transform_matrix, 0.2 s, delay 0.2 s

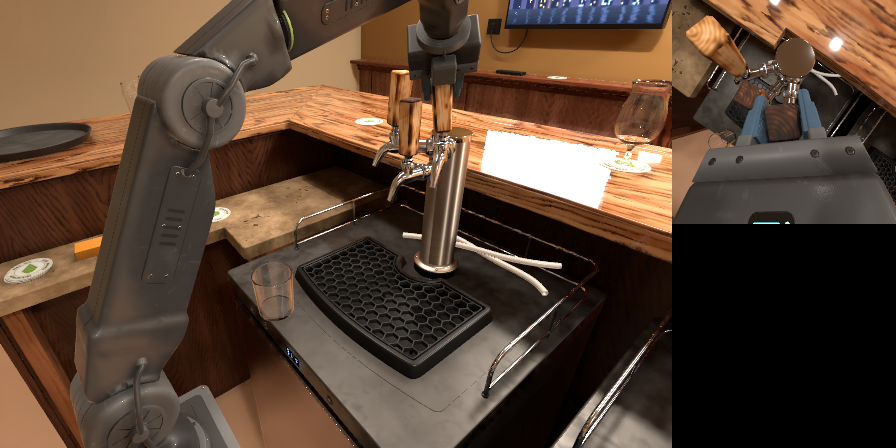R 548 54 424, 56 38 -73, 66 -74 12, 34. Camera 31 -350 523, 52 70 -48, 79 -61 -3
matrix: 0.495 0.663 0.562 0.548 0.557 -0.738 0.381 0.054 0.667 0.124 -0.734 0.424; gripper: 0.034

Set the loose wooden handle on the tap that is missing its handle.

matrix: 0.538 0.600 0.592 0.549 0.514 -0.790 0.334 0.054 0.668 0.124 -0.734 0.421; gripper: 0.029
